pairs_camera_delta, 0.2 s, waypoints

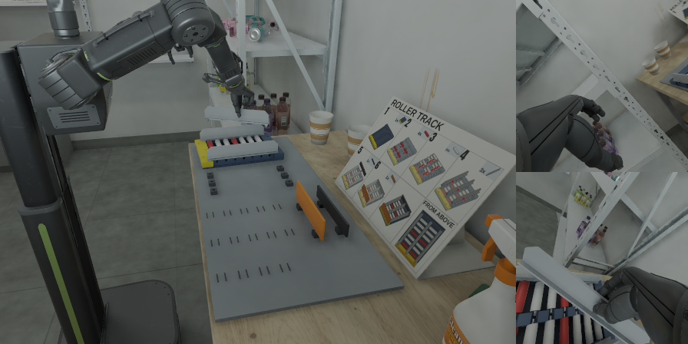R -61 -196 1203, 0 88 47, 43 -42 80, 0, tips 12 34 104, 20 44 105, 5 44 104, -9 36 47, -18 35 43. L -310 -464 1461, 29 81 51, -92 39 -9, 63, tips 12 -1 104, 20 -77 105, 5 -77 106, -8 -34 56, -18 -33 50. Base. Camera 541, 0 -89 -46

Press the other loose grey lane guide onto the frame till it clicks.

R: position x=+2 y=+1 z=+8 rotation rx=+0.9 ry=-10.7 rz=-5.5 thumb thumb_x=+6 thumb_y=+34 thumb_z=-21 index index_x=-5 index_y=-19 index_z=-11 middle middle_x=+0 middle_y=-17 middle_z=-11 ring ring_x=+0 ring_y=+0 ring_z=+0 little little_x=+1 little_y=-1 little_z=+1 | L: position x=+0 y=+0 z=-1 grip=+1 thumb thumb_x=+0 thumb_y=+1 thumb_z=+0 index index_x=+0 index_y=-1 index_z=+0 middle middle_x=+0 middle_y=+0 middle_z=+0 ring ring_x=+0 ring_y=+0 ring_z=-1 little little_x=+0 little_y=+0 little_z=+0
